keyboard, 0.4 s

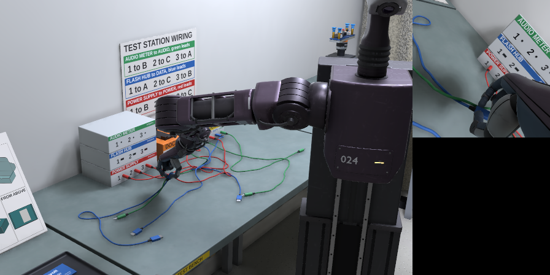R -112 733 1501, 0 100 0, -88 0 48, 2, tips 15 29 91, 16 49 92, 6 38 53, -9 36 47, -18 35 43. Base. Camera 1642, 0 37 93, 100 -1 0

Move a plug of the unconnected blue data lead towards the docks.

> d10 f26 w5 q8 x1
